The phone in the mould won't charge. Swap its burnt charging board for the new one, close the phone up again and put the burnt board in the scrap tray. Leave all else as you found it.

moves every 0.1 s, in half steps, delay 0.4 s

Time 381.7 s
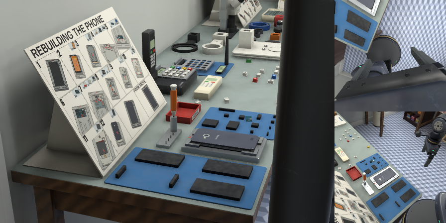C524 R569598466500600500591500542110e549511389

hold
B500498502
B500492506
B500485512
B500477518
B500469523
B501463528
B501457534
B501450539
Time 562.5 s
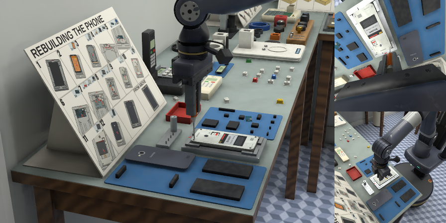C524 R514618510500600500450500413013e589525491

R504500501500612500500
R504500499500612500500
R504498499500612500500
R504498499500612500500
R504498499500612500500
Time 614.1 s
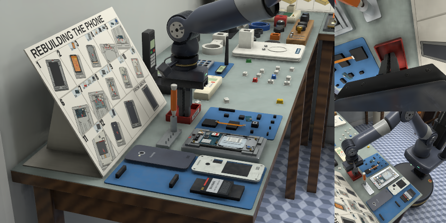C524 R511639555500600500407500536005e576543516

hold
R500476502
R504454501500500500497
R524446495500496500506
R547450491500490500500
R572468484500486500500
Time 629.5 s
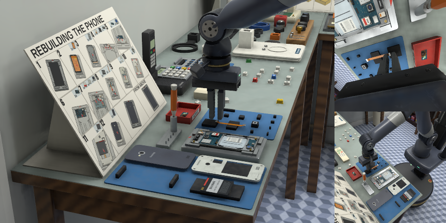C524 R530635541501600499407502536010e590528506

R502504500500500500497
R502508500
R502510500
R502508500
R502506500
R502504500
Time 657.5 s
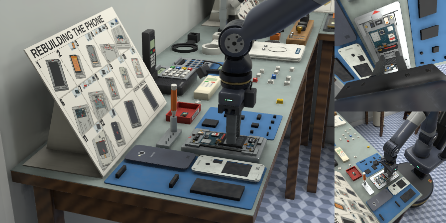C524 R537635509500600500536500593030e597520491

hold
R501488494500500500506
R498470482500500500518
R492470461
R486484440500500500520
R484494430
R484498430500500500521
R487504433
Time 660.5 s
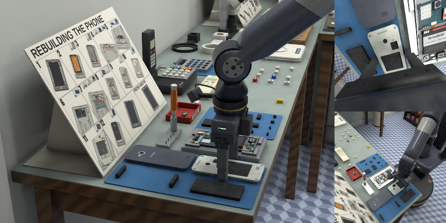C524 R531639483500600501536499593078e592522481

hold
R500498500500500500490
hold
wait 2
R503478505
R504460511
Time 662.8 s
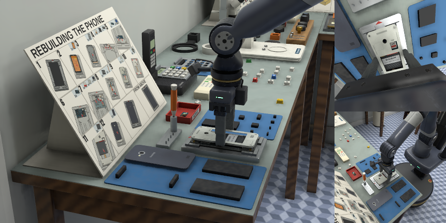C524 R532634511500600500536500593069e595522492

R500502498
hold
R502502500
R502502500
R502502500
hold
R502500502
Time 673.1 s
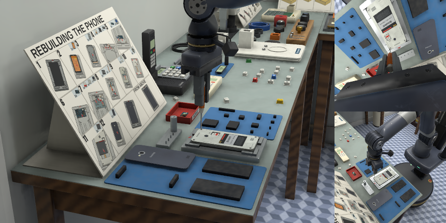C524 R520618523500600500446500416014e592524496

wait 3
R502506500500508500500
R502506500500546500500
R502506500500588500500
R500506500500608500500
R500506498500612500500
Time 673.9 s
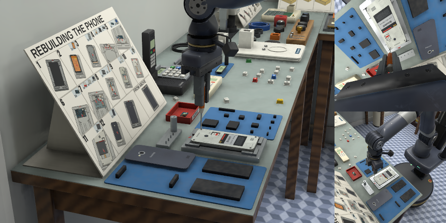C524 R520618523500600500446500416014e592524496

R500504498498612500500
R500504500498612500500
R500504500498612500500
R500506502500614500500
R502504502500612500500
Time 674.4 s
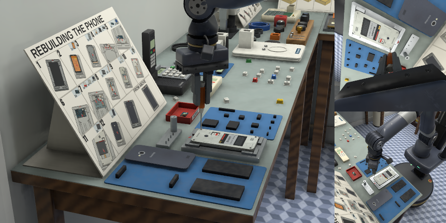C524 R520618523500600501403500476014e592524496

R502504502500612500500
R502506502500614500500
R502506502500612500500
R502506502500612500500
R502506502500612500500
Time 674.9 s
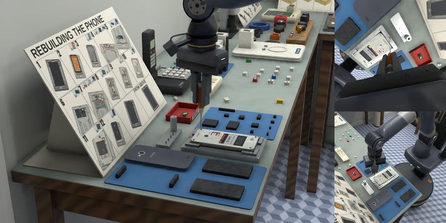C524 R519618523500600500430500572014e591524496

R500506500500612500500
R500506500500612500500
R502506500500612500500
R504506501498612500500
R502506500498614500500
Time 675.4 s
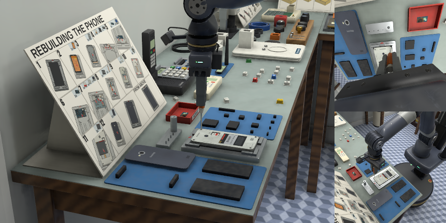C524 R520618523500600500528500596014e592524496

R502506500500614500500
R502506500500612500500
R502506500500612500500
R502504500500612500500
R502504498500612500500
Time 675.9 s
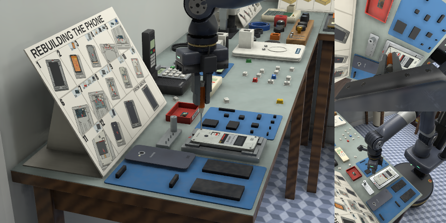C524 R520618523500600500597500524014e591524496

R502504500500612502500
R502504500500612502500
R500504500500614500500
R500506500500606500500
R500506500500566500500
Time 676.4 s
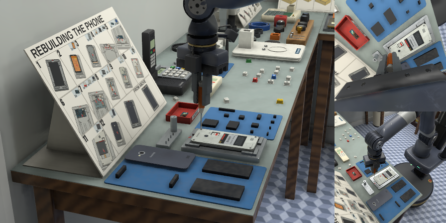C524 R520618523500600500570500428014e591524496

R502504500500524502500
hold
hold
R500498500
R500494500500492500500
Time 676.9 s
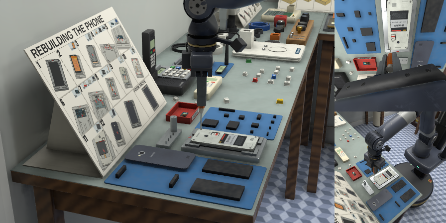C524 R520618523500600500487500401014e591524496

R502494502500454500500
R502494502500412500500
R502498502500392500500
R502500500500390500500
R502500500500390500500
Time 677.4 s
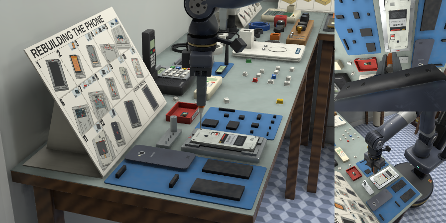C524 R520618523500600500487500401014e592524496

R500498500500390500500
R500498502500388500500
R500498502500390500500
R500500500500390500500
R502500500500390500500
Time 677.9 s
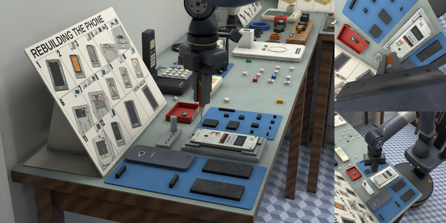C524 R520617523500600500572500431014e592524496

R502498500500390500500
R502498500500390500500
R500498498500388500500
R500500500500388500500
R502500500500390500500
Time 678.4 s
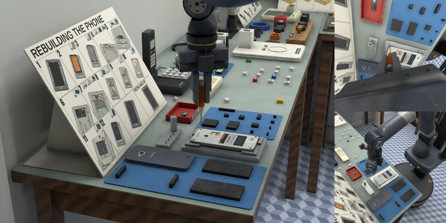C524 R520618523500600500596500528014e592524496

R502498500500388500500
R502498500500390500500
R502498500500388500500
R502500500500388500500
R502498498500390500500
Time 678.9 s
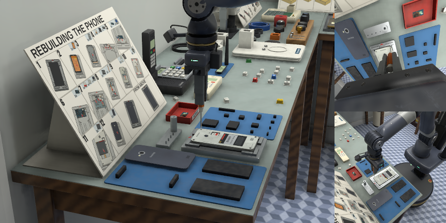C524 R519618523500600500523500597014e592524496

R502498498500390500500
R504498499500388502500
R504500499500388502500
R502500500500388500500
R502498500500390500500
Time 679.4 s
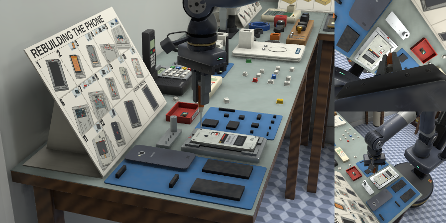C524 R519617523500600500428500569014e592524496

R504498501500388500500
R504498501500390500500
R502500502500396500500
R500504502500436500500
R500508500500484502500
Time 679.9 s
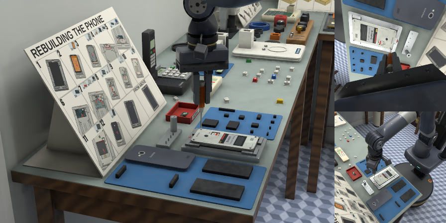C524 R520618523500600500404500472014e592524496

R500506500500542502500
R502504500500588500500
R502504498498610500500
R502504498498612500500
R500504498500614500500
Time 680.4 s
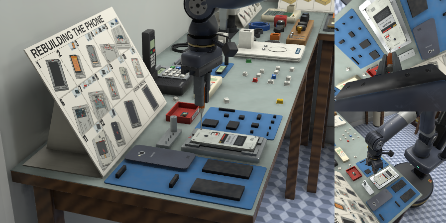C524 R520618523500600500444500417014e592524496

R500504500500614498500
R500504500498614500500
R500504500498614500500
R500504500500614500500
R502504500500614500500
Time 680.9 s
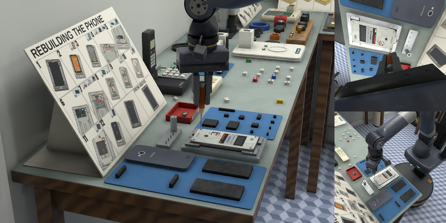C524 R520618523499600501400499496014e592524496

R502504502500612502500
R502504502498614500500
R500504502498614500500
R500504502500612500500
R502504502500612500500
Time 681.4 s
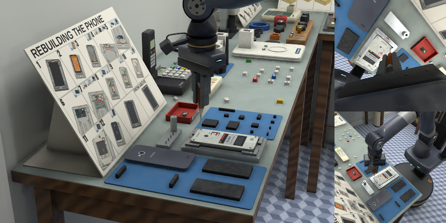C524 R519618523500600501447499585014e591524496

R502504502500614500500
R502504502500614500500
R502504502500614500500
R504504501500614500500
R504504499500614500500
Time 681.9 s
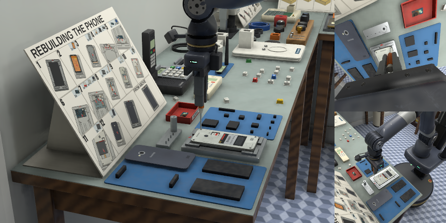C524 R519618523500600500546500589014e591524496

R502504500500614500500
R502504500500612500500
R502504500500614500500
R502504500500614500500
R502504500500614502500
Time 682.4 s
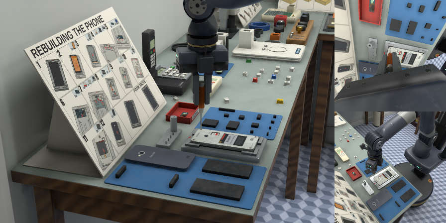C524 R520618523500600500600500503014e591524496

R504504499500614502500
R502504500500612500500
R502504500500606500500
R502504500500566500500
R502504500500526500500
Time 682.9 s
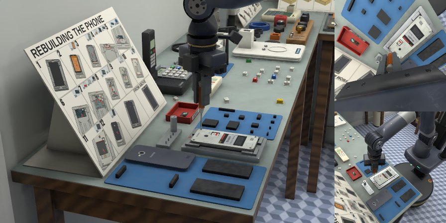C524 R520618523500600500553500415014e592524496

hold
hold
R502500500
R502494500500494500500
R502494500500456500500
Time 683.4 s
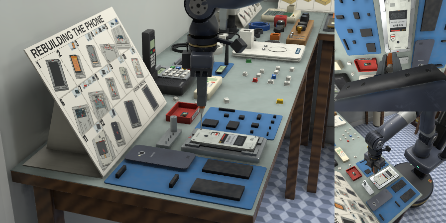C524 R520618523500600500485500401014e592524496

R500496502500412500500
R500498502500392500500
R500500502500390500500
R502498500500390500500
R502498500500388500500
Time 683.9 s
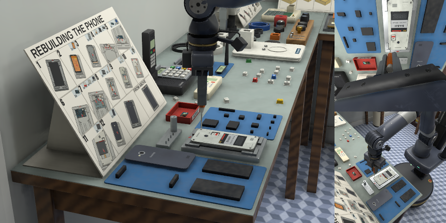C524 R520618523500600500499500400014e592524496

R500498500500388500500
R500500502500388500500
R500500500500388500500
R500500500500388500500
R500498500500390500500
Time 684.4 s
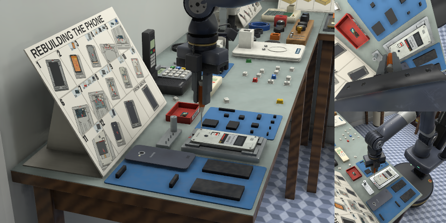C524 R520618523500600500585500448014e592524496

R500498500500390500500
R502498500500390500500
R502498498500388500500
R502498498500388500500
R500498500500388500500
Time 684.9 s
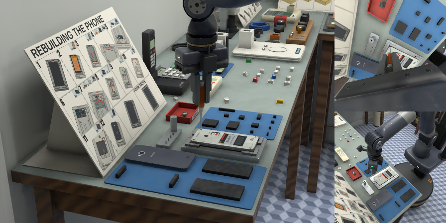C524 R519618523500600500588500548014e592524496

R500498500500388500500
R502500500500390500500
R502500500500388500500
R504498499500390500500
R504498499500388500500
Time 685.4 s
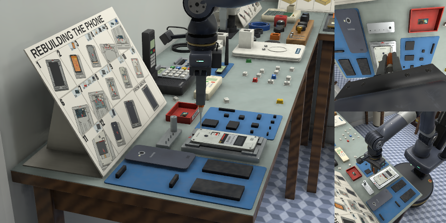C524 R519617523500600500502500600014e592524496

R504498499500388500500
R502498500500390500500
R502498500500388502500
R504500499500390502500
R504498501500390500500
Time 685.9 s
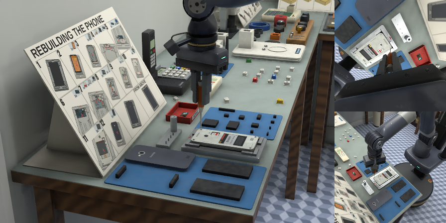C524 R519618523500600500415500552014e592524496

R502498502502388500500
R500500500500396500500
R502504500500436500500
R502508502500484500500
R502506500500542502500
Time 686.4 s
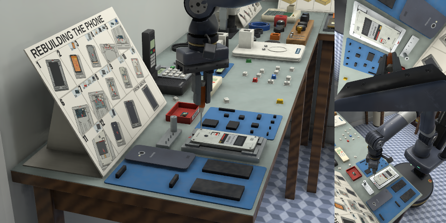C524 R520617523500600500412500453014e592524496

R500504500500588500500
R500504500500610500500
R500504500500614500500
R502504500500614500500
R502504500498612500500
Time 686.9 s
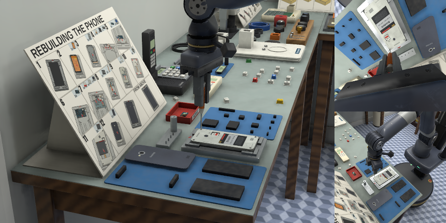C524 R520618523500600500435500424014e592524496

R502504500498612500500
R500504500500614500500
R500504500500614500500
R500504502500612500500
R502504502498612500500
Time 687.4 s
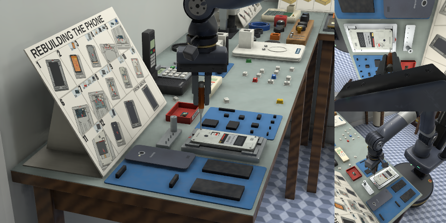C524 R520618523500600500402500517014e592524496

R502504502498614500500
R502504502500614500500
R502504500500614500500
R502504500500612500500
R502506500498614500500
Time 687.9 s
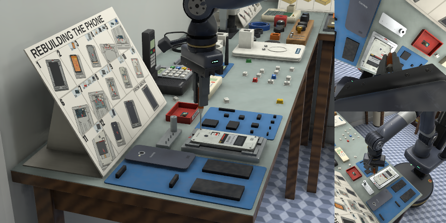C524 R519618523499600500465500594014e591524496

R502506500498614500500
R502506500498614500500
R502504500498612500500
R502504500498614500500
R502504500500614500500
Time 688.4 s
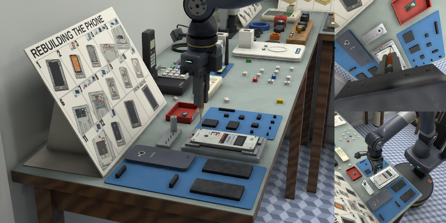C524 R519618523500600501564500577014e591524496

R502504500500614500500
R502506500500612500500
R502506500500614502500
R502506500500614502500
R502506500500614500500
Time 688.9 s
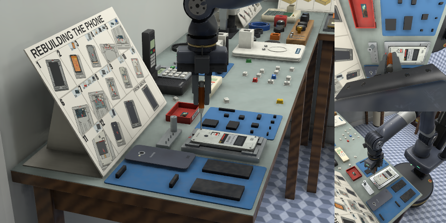C524 R520618523500600500598500482014e591524496

R502506500500614500500
R502506498500604500500
R502506500500566500500
R500506500500526500500
hold
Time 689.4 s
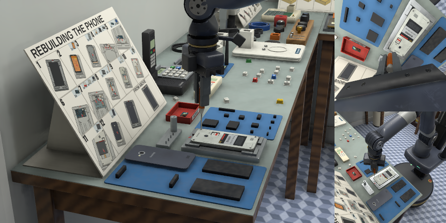C524 R520618523500600500534500406014e591524496

R502506500
R502504500
R502500500
R502496500500492500500
R502494500500454500500
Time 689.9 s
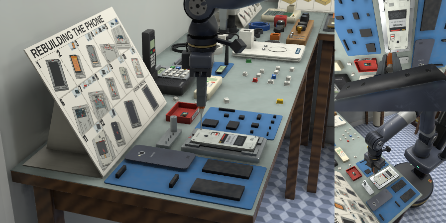C524 R520618523500600500485500401014e591524496

R502496500500412500500
R500498502500394500500
R500498502500390500500
R502498502500390500500
R502498502500388500500
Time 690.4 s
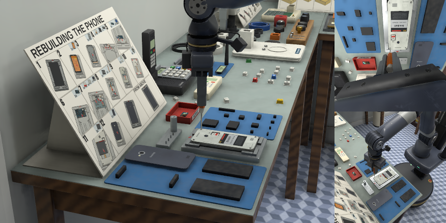C524 R520618523500600500499500400014e592524496

R502500500500388500500
R500500500500388500500
R500498500500390500500
R502498502500390500500
R502498500500390500500
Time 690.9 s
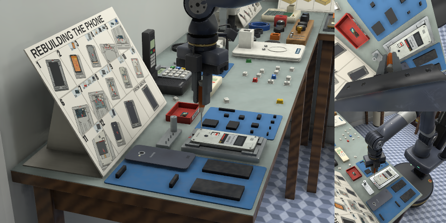C524 R520618523500600500585500448014e592524496

R502498500500388500500
R500498500500388500500
R500498502500390500500
R502500500500388500500
R502500500500388500500
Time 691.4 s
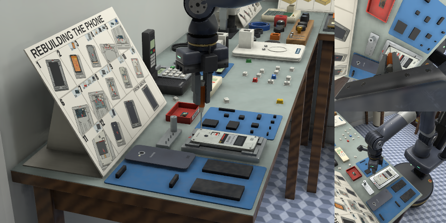C524 R520618523500600500588500548014e592524496

R502500498500388500500
R502500500500390500500
R502498500502390500500
R502498500502390500500
R502498500500388500500
